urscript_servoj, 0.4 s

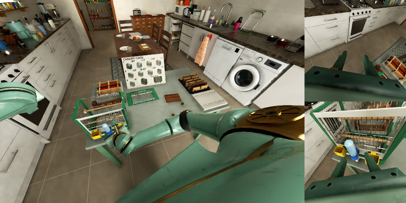R joints 40 19 -84 101 7 -81 -79, 459 9 148, 81 21 -55, 25 -97 1, 55. L joints 84 37 -86 97 62 -108 -55, 623 258 374, 71 41 -57, 50 -86 1, 50. Torso joints 439. Base. Head -33 47. Camera 103 -42 696, 57 -36 -74, -54 -84 0
servoj([0.6971, 0.3263, -1.4635, 1.7609, 0.1196, -1.4214, -1.3739]) # right
rq_move(127) # right
servoj([1.4705, 0.6446, -1.5074, 1.6859, 1.0819, -1.8841, -0.9522]) # left
rq_move(140) # left
set_torso([0.439])
set_base([0.000, 0.000, 0.0000])
set_head([-0.5678, 0.8266])

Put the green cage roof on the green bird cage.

servoj([0.5343, 0.5871, -1.3877, 2.0078, 0.0728, -1.5562, -1.2419]) # right
rq_move(92) # right
